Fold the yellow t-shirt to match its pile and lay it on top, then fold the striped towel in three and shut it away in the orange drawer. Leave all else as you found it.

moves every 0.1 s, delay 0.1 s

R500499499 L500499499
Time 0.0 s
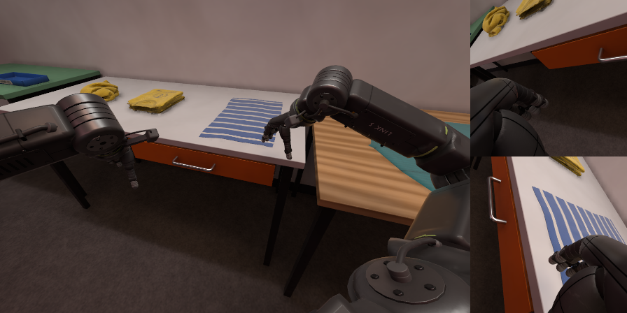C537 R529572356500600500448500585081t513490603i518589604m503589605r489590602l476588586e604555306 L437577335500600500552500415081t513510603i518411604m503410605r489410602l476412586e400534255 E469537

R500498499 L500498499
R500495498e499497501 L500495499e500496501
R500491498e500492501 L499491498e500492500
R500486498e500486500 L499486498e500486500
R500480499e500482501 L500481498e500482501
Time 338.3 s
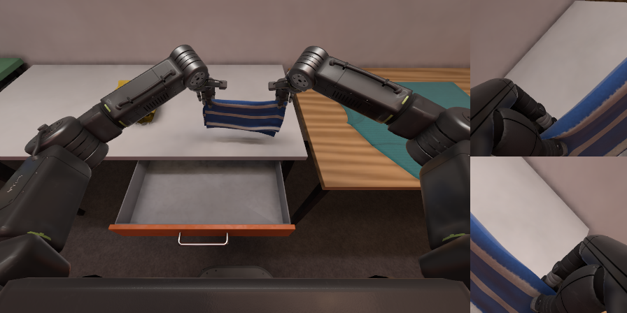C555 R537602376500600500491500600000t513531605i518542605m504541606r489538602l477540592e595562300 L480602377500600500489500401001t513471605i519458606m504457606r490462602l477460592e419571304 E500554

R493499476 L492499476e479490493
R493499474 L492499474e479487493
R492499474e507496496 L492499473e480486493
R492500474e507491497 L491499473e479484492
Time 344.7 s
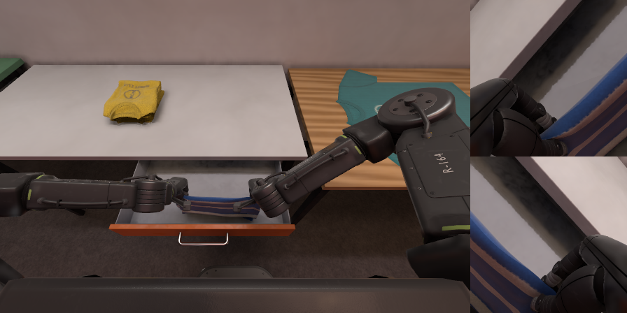C555 R516646310501599488489512599000t513531605i518542605m504541606r489538602l477540592e580559308 L458646310498599488487488402001t513471605i519458606m504457606r490462602l477460592e387571277 E500554

R501510499 L500510499e503503503
R501507499 L500507499e502502502
Le501501501
hold
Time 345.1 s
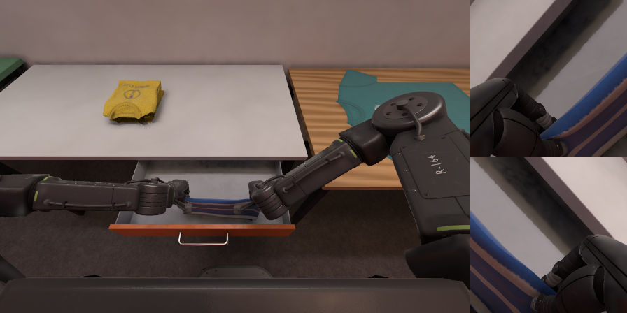C555 R516649310501599488489512599000t513531605i518542605m504541606r489538602l477540592e579560309 L458649310498599488487488402001t513471605i519458606m504457606r490462602l477460592e387572278 E500554

hold
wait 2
R500502502 L500502504
R500504505499500500500 L501504508
R501507507 L501506512499500500500
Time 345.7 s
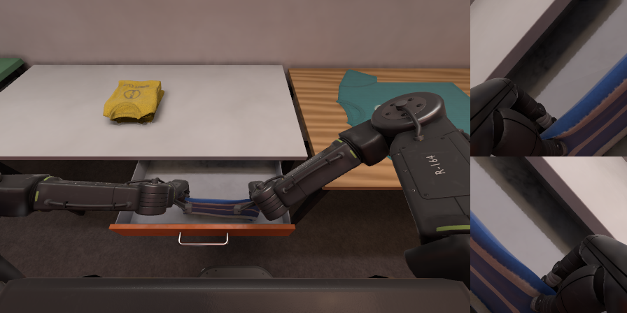C555 R516649310501599488489512599000t513531605i518542605m504541606r489538602l477540592e579561309 L458650311498599488487488402001t513471605i519458606m504457606r490462602l477460592e388572279 E500554

R501507508499500500500 L500507513
R501508509498500500500 L500508514498500500500
R501509511497500500500e503506498 L500509514497500501500
R501510512497500500500e505512496 L500510514497500501500
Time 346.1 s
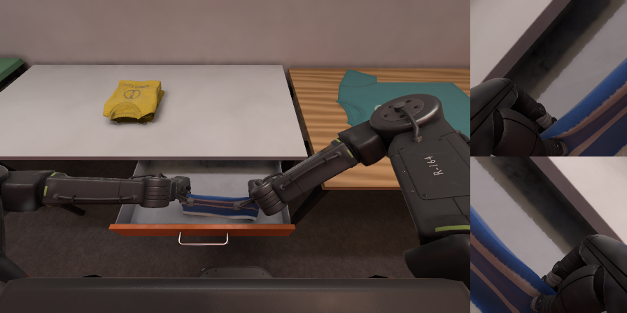C555 R516652313502599486489514598000t513531605i518542605m504541606r489538602l477540592e579562308 L458652316498599486487486402001t513471605i519458606m504457606r490462602l477460592e390573281 E500554

R501511512497500499500e508517494 L501511514497500501500
R501512511497500500500e506518494 L501511514497500500500
R501513512497500500500e505515495 L500511514497500500500
R501513511498500500500e500510498 L500512513497500500500
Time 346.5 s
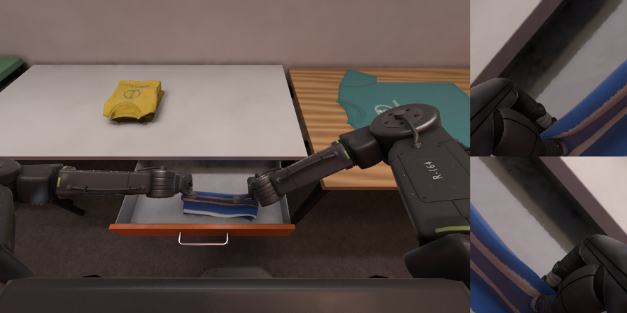C555 R516656317502598481489519598000t513531605i518542605m504541606r489538602l477540592e581567307 L458656321498598482487481403001t513471605i519458606m504457606r490462602l477460592e393573284 E500554

R501513511497500500500 L500512512497500501500
R501513511497500500500 L500513511497500501500
R501513510497500500500 L500513510
R501512509498500500500 L501513509497500500500
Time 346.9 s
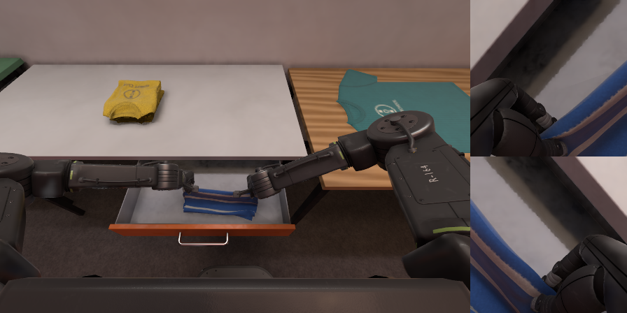C555 R516661322502597477489523597000t513531605i518542605m504541606r489538602l477540592e579569307 L458661325497597478487477403001t513471605i519458606m504457606r490462602l477460592e396575287 E500554

R501512508498500499500 L501512508497500500500e511502509
R501511507498500499500 L500511507
R501510505497500500500 L500510506498500501500
R501509504 L500509505
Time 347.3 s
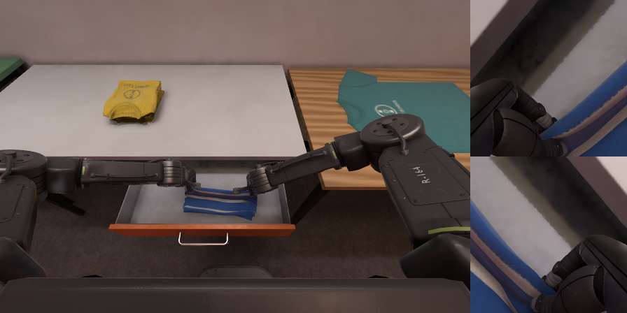C555 R516666324503597474489526596000t513531605i518542605m504541606r489538602l477540592e577572307 L458666328497597474487474404001t513471605i519458606m504458606r490462602l477460592e399576290 E500554

R500508503498500500500e497508499 L501508505498500500500
R500507503e498510498 L500507504498500500500
R500506502498500500500e501510497 L500506503
Re502507497
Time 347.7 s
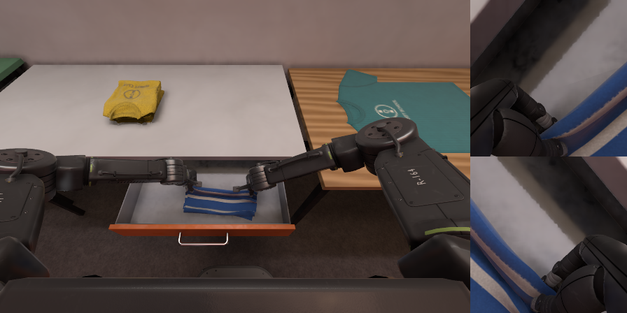C555 R516668326503596472489528595000t513531605i518542605m504541606r489538602l477540592e577574306 L458669330496596472487471405001t513471605i519458605m504458606r490462602l477460592e401577291 E500554

Li497514494
R501500499 L500500499
hold
hold
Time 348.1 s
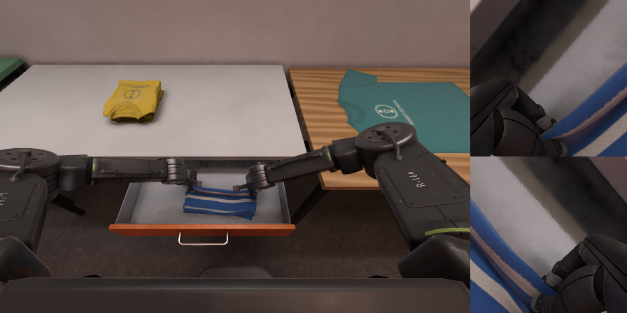C555 R516669326503596471489529595000t513531605i518542605m504541606r489538602l477540592e577575306 L458670330496596471487471405001t513471605i517458605m504458606r490462602l477460592e402577291 E500554

R501499502501500500500 L500499501t502475490l499500500
R501499504502500500500t501514495i500495498m500501499r499508501l498507501 L500498503502500500500t501485494i500505498m500499499r499493501l497493502
R500498506t500494499i500513501m499513500r497523503l497517502 L501497504503500500500t500504499i501485502m499484500r499482502l497483502
R500498506503500500500t499481500i500522501m500526500r498529501l499527501 L500497504503500500500t500517499i501475500m500473500r498473502l499474501
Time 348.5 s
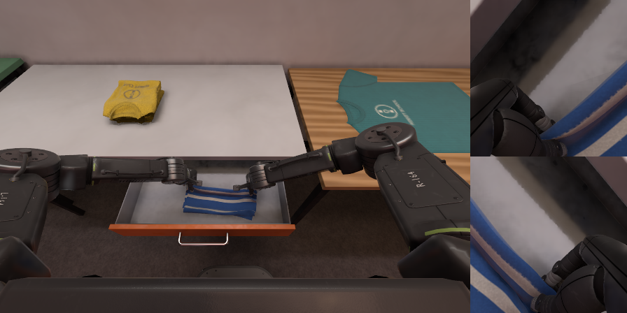C555 R516669327503596472489528595000t513532604i518545606m503544606r488546604l475546593e577575306 L458669331496596473487473405003t512471605i517457606m504454606r489455603l475453593e402577291 E500554

R500498506t499477500i499525499m500525500r501519499 L500498503503500499500t500521499i500474499m500478499r500478499
R500498506503500500500m500516499 L501498503503500499500t500517500m500487499r501487498
R500498506t500493500i500508499m500506499r502505498l502507498 L501498503504499499500t500507500r502493498l502493498
R500498505503500500500t500498500 L501498503i500498500
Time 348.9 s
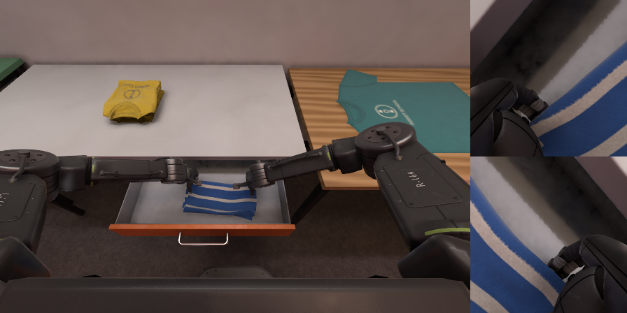C555 R516669330503597475489525596046t512510605i518569605m503568605r489566603l476568593e577575306 L459669333497597477487477404046t512491604i518431605m503432605r489433602l476432593e401578290 E500554

L500499502502500500500r500498500
R501499501 L500499501
hold
hold
hold
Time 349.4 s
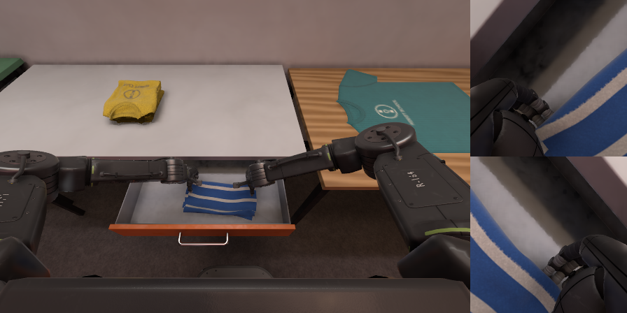C555 R516668331503597477489523597047t512510605i518569605m503569605r489569602l477571592e577575306 L458669334497598478487478403047t512491605i518431605m503431605r489431602l477429592e401578290 E500554

R502499501503500501500 L498499502503500500500
R503498503505500501500 L496498505506500499500
R504498503507500501500 L496497506508500499500
R504497502508500501500 L496496504508500499500
R504495501507500501500 L497495502506500499500
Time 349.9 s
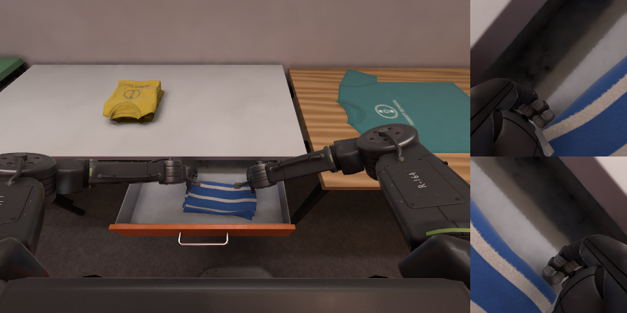C555 R517668332502598483489518598047t512510605i518569605m503569605r489569602l477571592e579576305 L457668336498599485487485402047t512490605i518431605m503431605r489431602l477429592e399579288 E500554

R503493500506500501500 L497493499505500499500
R502490498504500500500 L499490498
R502487497504500500500e505493501 L498487497503500500500e494493497
R502484496504500501500e506491501 L498484497503500500500e494491498
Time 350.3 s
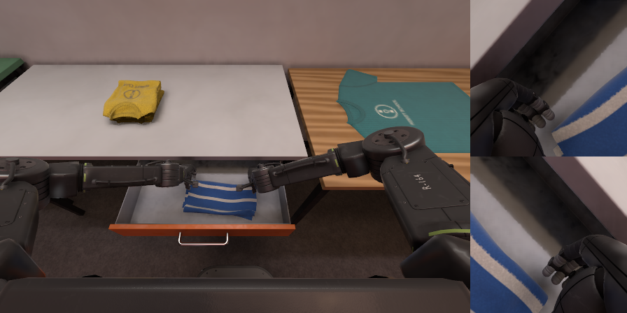C555 R518666333501599489489511599047t512510605i518569605m503569605r489569602l477571592e581575304 L456666336499600490487490401047t512490605i518431605m503431605r489431602l477429592e397578286 E500554

R503483496504500501500 L498483496503500500500
R503483495506500501500 L498482494505500499500
R504482494508499501500 L499481493508500499500
R506480492510499501500 L499480490510500499500
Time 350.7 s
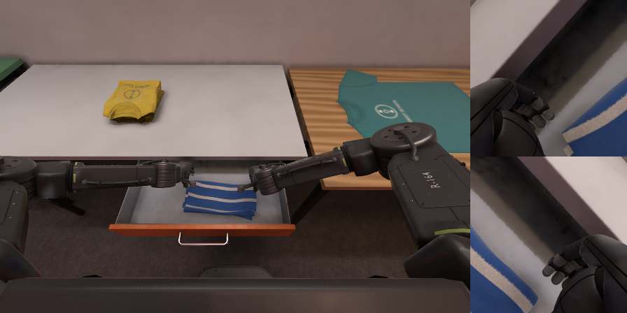C555 R519660332500600496489504599047t512510605i518569605m503569605r489569602l477571592e585573303 L455660335500600495487495401047t512490605i518431605m503431605r489431602l477429592e393575284 E500554

R507478490510499501500 L499478488510501499500
R509477488510500501500 L498476486510501498500
R510476486510500501500e517493493 L498475484510501498500
R511474485510499501500e518492492 L498474481510501498500
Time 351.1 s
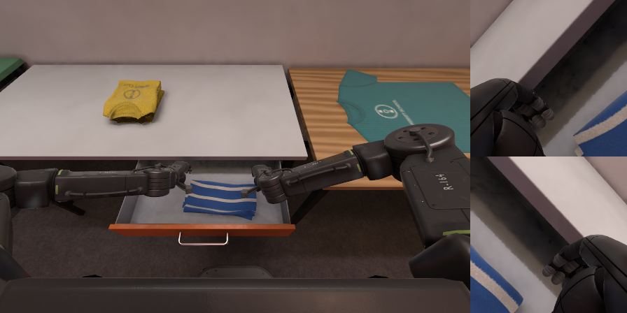C555 R521652329499600508488492599047t512510605i518569605m503569605r489569602l477571592e591571301 L455652332501600508486508401047t513490605i518431605m503431605r489431602l477429592e388574278 E500554

R512472484510499501500e518492491 L497473479510500499500
R513471484510499501500e518492490 L497472478510500499500
R513472484510500501500e521496487 L498472478510500499500
R510481488507500501500e516499489 L499480485507501499500
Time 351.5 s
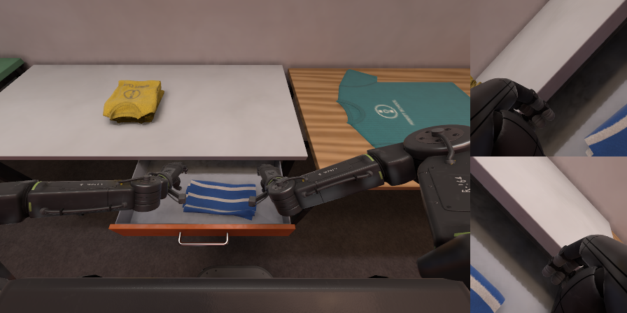C555 R525642324497598520487479597047t512510605i518569605m503569605r489569602l477571592e598569297 L454642325503598520486520403047t513490605i518431605m503431605r489431602l477429592e383572270 E500554

Re510501493 L500490491
R502498498
hold
hold
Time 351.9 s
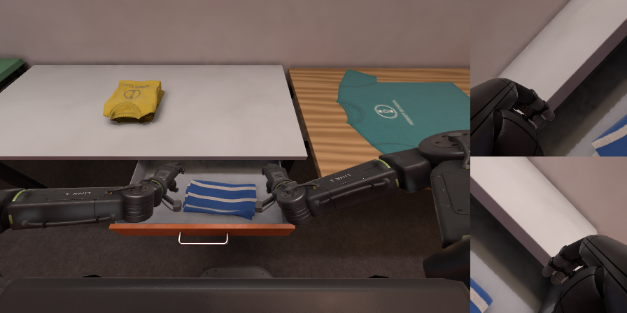C555 R527638323496597525487475596047t512510605i518569605m503569605r489569602l477571592e600569296 L454638323503597525486525404047t513490605i518431605m503431605r489431602l477429592e382572269 E500554

hold
L500499499
hold
hold
hold
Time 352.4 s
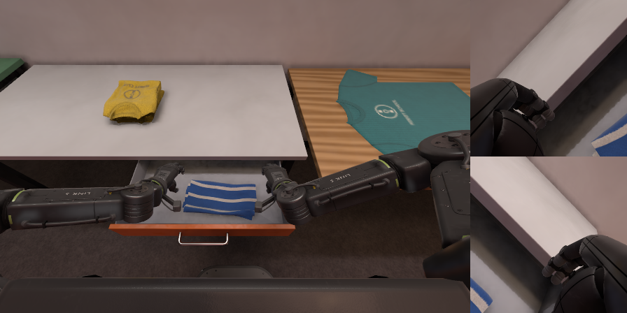C555 R527638322497597525487475596047t512510605i518569605m503569605r489569602l477571592e600569296 L454638323503597525486525404047t513490605i518431605m503431605r489431602l477429592e382571268 E500554

L498498496506500499500t500494500i500506500m500505500r500506500l500506500
L496496492511501498500t500488500i500511500m500511500r500511500l500512500
L494496486515501497500t500488500i500512500m500512500r500512500l500512500
L493496482516501497500t500489500i500512500m500512500r500512500l500512500
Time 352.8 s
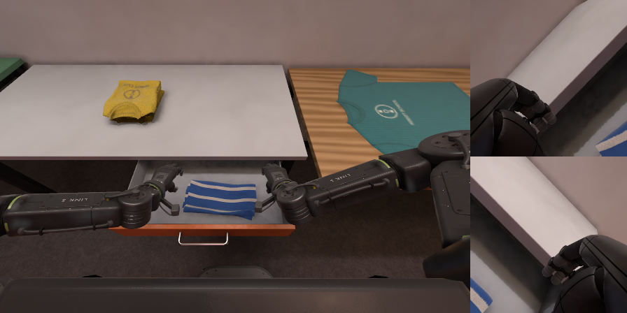C555 R527638322497597525487475596047t512510605i518569605m503569605r489569602l477571592e600569296 L452637321505594534485535407028t513481605i518441605m503440605r489440602l477440592e380572264 E500554

L493498479516501497500t500492500i500506500r500506500l500505500
R501500499 L493499477516501497500t500494498i500503499m500501499r500506500l500505500
L492500475516501497500t500499500i500503500m500502500r500503500l500502500
L492501473517501497500t500498500i500502500r500503500l500503500e497504487
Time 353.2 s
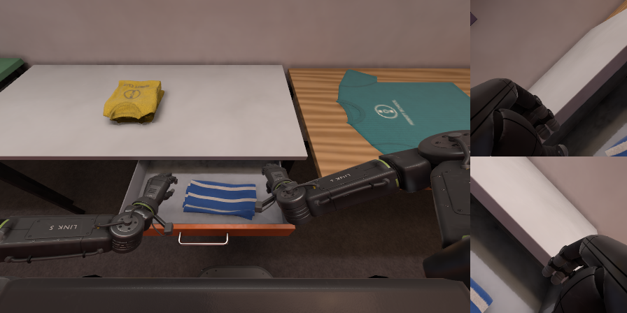C555 R527638322497597525487475596047t512510605i518569605m503569605r489569602l477571592e600569296 L450637314509585552486552416014t513473604i518447605m503446605r489448602l477447592e378574257 E500554

L491502469517501497500t501494498i500504499m500503499e498506486
L491503464517501497500t500499500i500502500m500502500e499510481
L490506457516500497500t500497499i500502500m500501500e499513476
L490508453516500497500t500491498i500505499m500502500e501516474
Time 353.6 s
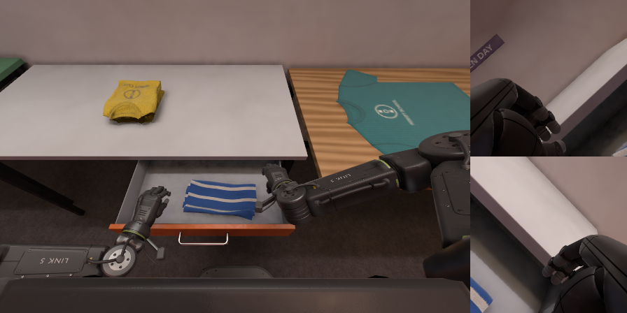C555 R527639322497597525487475596047t512510605i518569605m503569605r489569602l477571592e600569296 L447637303512573568487569428009t513471604i518450605m503449605r489450602l477448592e377577251 E500554

L491510454516500497500t500501500i500501500m500499500e502519468
L492512458515500497500t500495499i500503499m500502500e504522457
L493514463511500498500t500504501i500498500m500500501e506519453
R500499499 L493516466507499499500t500495499i500503499m500502499e507515456
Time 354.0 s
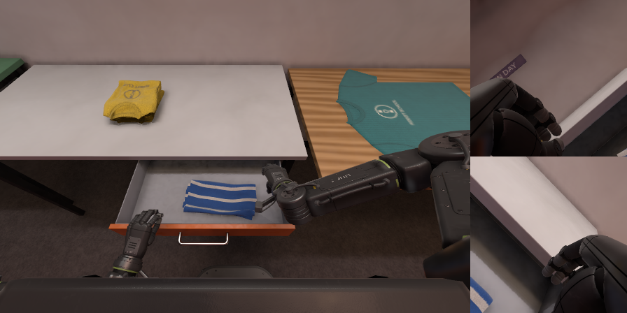C555 R527638323497597525487475596047t512510605i518569605m503569605r489569602l477571592e600569296 L444640288514559579490581442002t513467603i518453604m503450605r489450602l477448592e379583237 E500554

L494518470505499500500t500504502i500497501m500501500e509514462
L495522473m501500500e511515465
L496524477503499500500m500499501e512516470
L497525482e514517475
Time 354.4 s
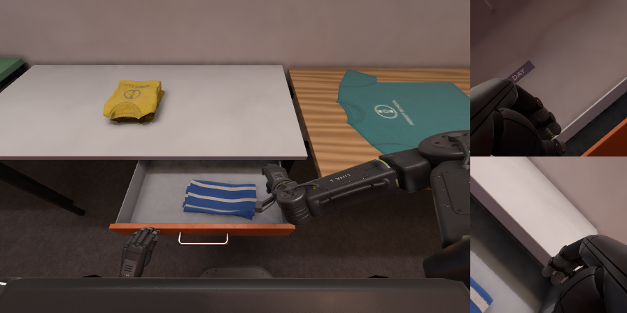C555 R527638323497597525487475596047t512510605i518569605m503569605r489569602l477571592e600569296 L442648279514555582491583446007t513470605i518451605m504451605r489450602l477448592e382588225 E500554

L499525489502499500500e515517480
L500525496e515517483
L501525500500499500500e516517485
L501526502e516517486
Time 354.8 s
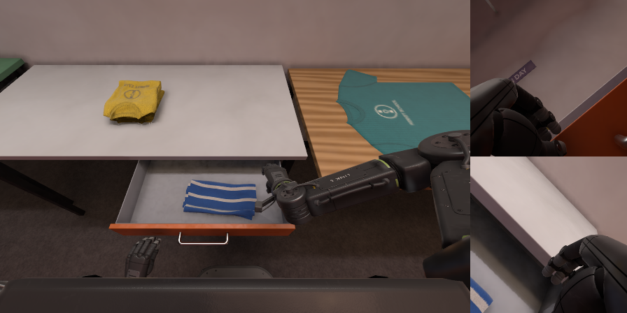C555 R527638323497597525487475596047t512510605i518569605m503569605r489569602l477571592e600569296 L441657277513553584491585447007t513470605i518451605m503450605r489450602l477448592e387595218 E500554

L501526504e518518488
L500526506e518518490
L500519505e514513493
hold
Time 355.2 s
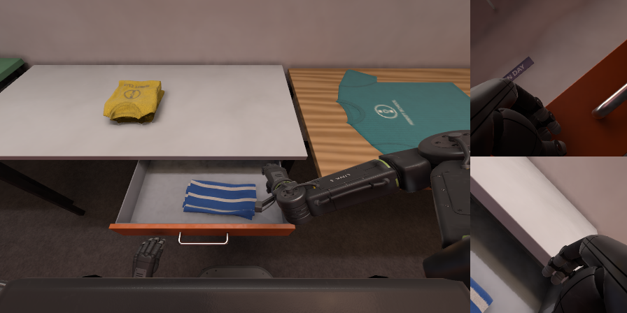C555 R527638323497597525487475596047t512510605i518569605m503569605r489569602l477571592e600569296 L441666279513554583491584447007t513470605i518451605m503450605r489450602l477448592e394601215 E500554

hold
L500500499
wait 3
L500500502
L500500505e502501498
L500500508e503502497
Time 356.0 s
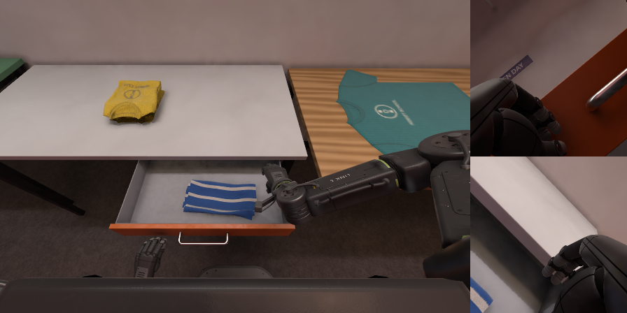C555 R527638323497597525487475596047t512510605i518569605m503569605r489569602l477571592e600569296 L441667280513554583491584447007t513470605i518451605m503450605r489450602l477448592e394602214 E500554

L501499509e503502496
L500499510
L500499512
L500499514
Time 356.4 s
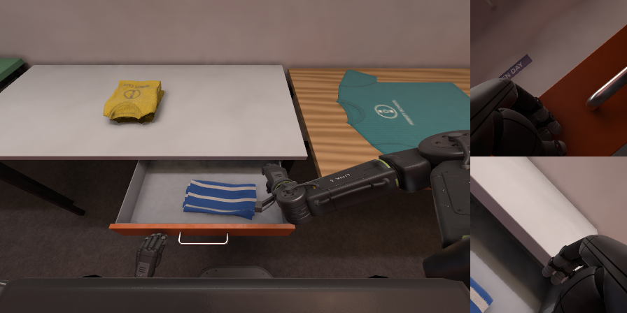C555 R527638323497597525487475596047t512510605i518569605m503569605r489569602l477571592e600569296 L441667283513554583491584447007t513470605i518451605m503450605r489450602l477448592e395602214 E500554

L500499517
L500499522
L500499526
L500500529
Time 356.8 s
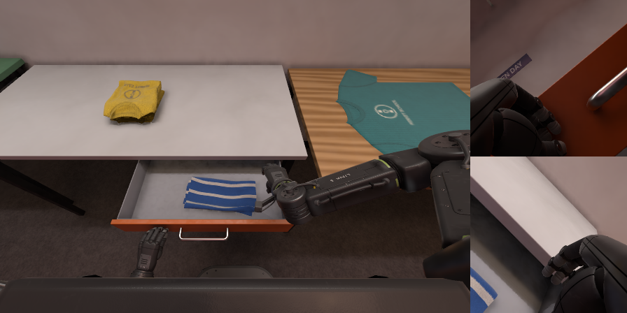C555 R527638323497597525487475596047t512510605i518569605m503569605r489569602l477571592e600569296 L441666290513554583492584447006t513470605i518451605m503452605r489450602l477448592e395604217 E500554

L501500531
L501500533m500497501
L501500534
L501499536m500497501
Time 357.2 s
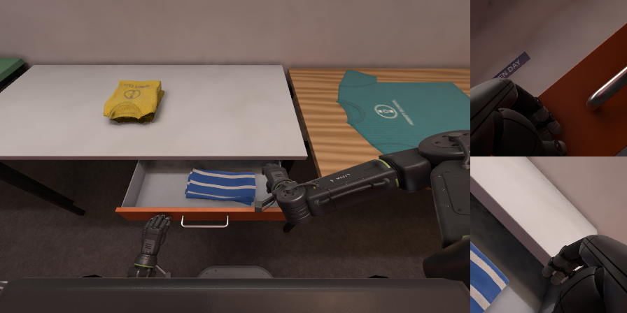C555 R527638323497597525487475596047t512510605i518569605m503569605r489569602l477571592e600569296 L441667301513554583491584447007t513470605i518451605m503452605r489450602l477448592e396606222 E500554

L501499537
L500499538m500496501
L500499537
L500499537
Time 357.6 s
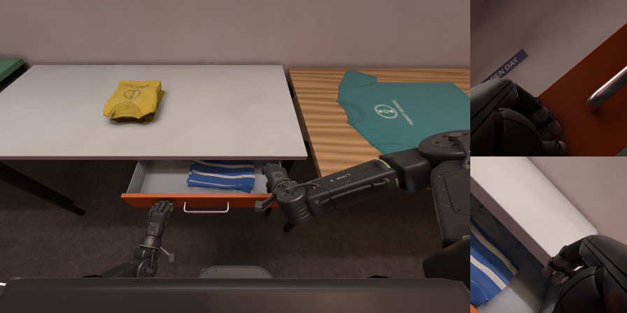C555 R527638323497597525487475596047t512510605i518569605m503569605r489569602l477571592e600569296 L441667314513554583492584447007t513470605i518451605m504452605r489450602l477448592e398609228 E500554

L501499536
L501499535m500496502
L501499533
L501499531m499496502
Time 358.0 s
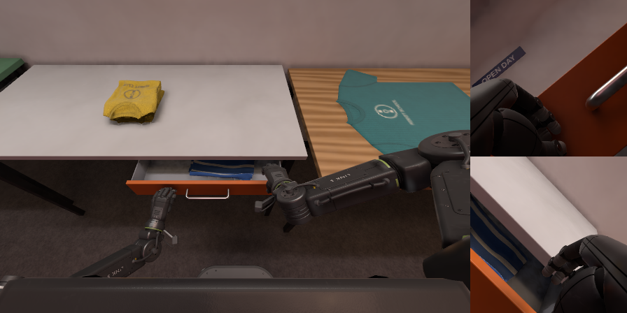C555 R527638323497597525487475596047t512510605i518569605m503569605r489569602l477571592e600569296 L441667326513554583492584447007t513470605i518451605m504451605r489450602l477448592e401612235 E500554

L501499528
L501499525m499496501
L501499522m500496501
L500499519
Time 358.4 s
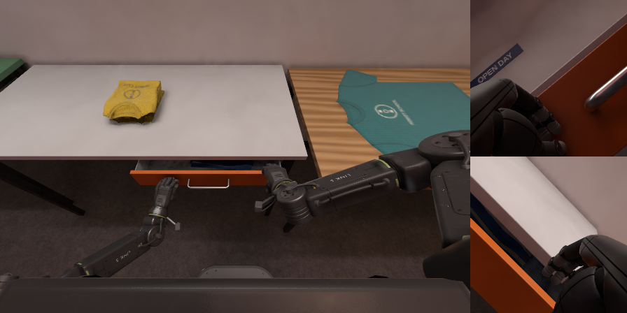C555 R527638323497597525487475596047t512510605i518569605m503569605r489569602l477571592e600569296 L442667336513554583491584447007t513470605i518451605m503451605r489450602l477448592e403614241 E500554

L500499517
L501499515
L501499513
L501499512
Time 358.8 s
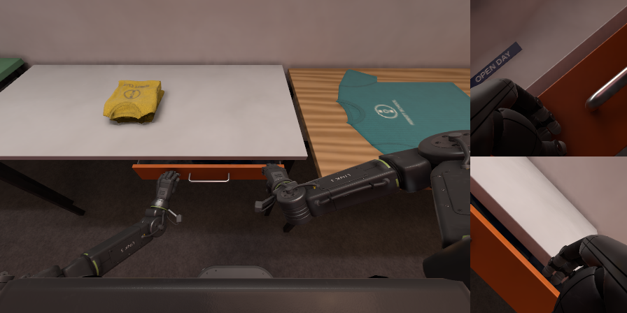C555 R527638323497597525487475596047t512510605i518569605m503569605r489569602l477571592e600569296 L442666342513554583491584447007t513470605i518451605m503450605r489450602l477448592e405614245 E500554

L501499510
L501499507
hold
hold
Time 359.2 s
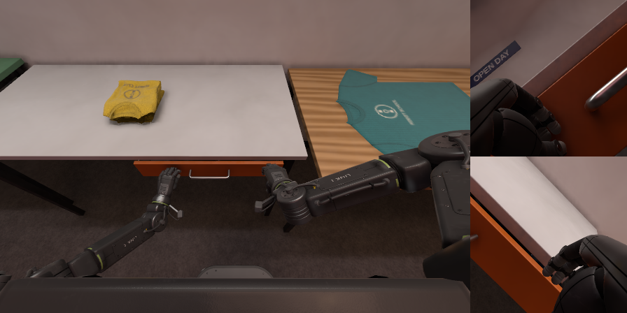C555 R527638322497597525487475596047t512510605i518569605m503569605r489569602l477571592e600569296 L442666346513554583492584447007t513470605i518451605m503450605r489450602l477448592e406615247 E500554

hold
L500499501
L500499503
L500500505
L500500506
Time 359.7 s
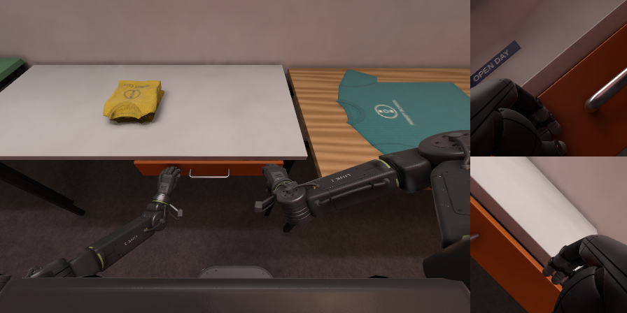C555 R527638323497597525487475596047t512510605i518569605m503569605r489569602l477571592e600569296 L442666346513554583492584447007t513470605i518451605m503450605r489450602l477448592e406615248 E500554

L500500506
L500499506
L500499506
L500499505
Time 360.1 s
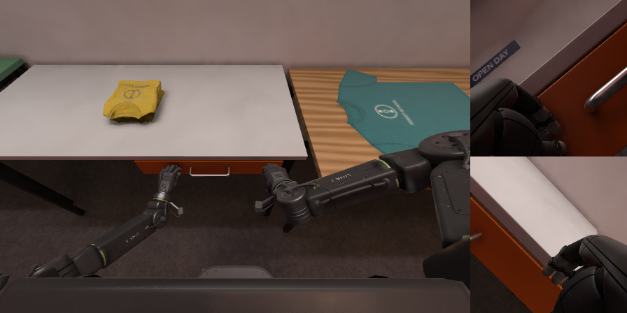C555 R527638323497597525487475596047t512510605i518569605m503569605r489569602l477571592e600569296 L442666348513554583491584447008t513470605i518451605m503450605r489450602l477448592e407615249 E500554

hold
Lm500496502
hold
Lm500495502
hold
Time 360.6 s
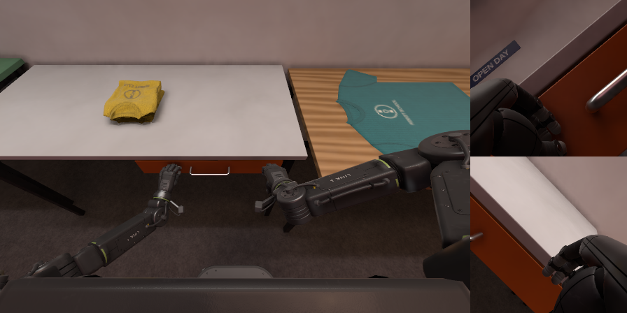C555 R527638323497597525487475596047t512510605i518569605m503569605r489569602l477571592e600569296 L442666349513553584491585447007t513470605i518451605m504452605r489451602l477448592e407615250 E500554

L500500501m500494502
L500499493
L500498484m500494503r501498500
L500498476m500495502r500499500
L500497474m500502499
L500498480m500504498r500501500
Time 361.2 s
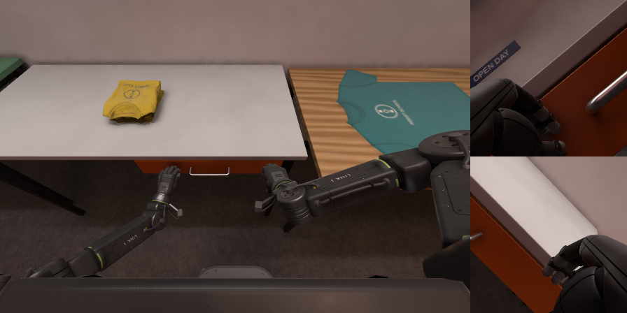C555 R527638322497597525487475596047t512510605i518569605m503569605r489569602l477571592e600569295 L442666343513554583491584447010t513470605i518451605m504446607r490449602l477448592e404614244 E500554

hold
hold
hold
hold
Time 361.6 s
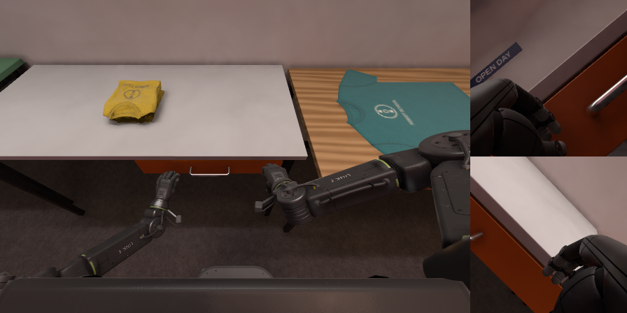C555 R527638322497597525487475596047t512510605i518569605m503569605r489569602l477571592e600569296 L442665340513554583491584447008t513470605i518451605m504450605r490450602l477448592e403614243 E500554

R505504493504499500500t500498500i500502500m500503500r500503500l500503500e506511491 L500497489499500500500t500503500i500498500m500498500r500497500l500498500
R509509486508499501500t500492500i500508500m500508500r500508500l500507499e511521483 L500494478497501500500t500508500i500492500m500493500r500492500l500492500
R512513482510499502500t500487500i500513500m500513500r500513500l500511497e515527476 L500492470496501501500t500514500i500487500m500487500r500490500l500489500
R513514481511499502500t500483499i500513500m500516500r500515500l500512495e516529471 L500492469497501501500t500517500i500483500m500484500r500487500l500486500
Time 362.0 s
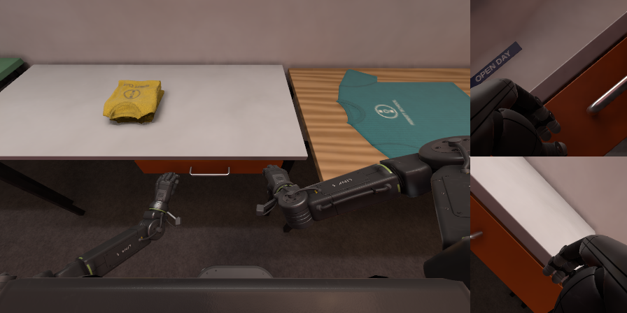C555 R529640320496595530487470594056t512505605i518574606m503574605r489574602l476576591e603575291 L442665335513556582491583445017t513475605i518446605m504446605r490445602l477444592e400611238 E500554

R514515482511499502500t500487499i500510500m500513500l500510495e515528469 L499492469497501501500t500518500i500482500m500482500r500484500l500484500
R514515482511499501500i500508499r500507500e514525469 L499493470497501500500t500519500i500482500m500482500r500480500l500484498
R513515481511499502500t500497499r500504500e512522471 L499493470496501500500t500519500i500482500m500482500r500481500l500486496
R513515481511499502500r500503500e510519472 L499492470496501500500t500517498i500485499m500484500r500484500l500489495
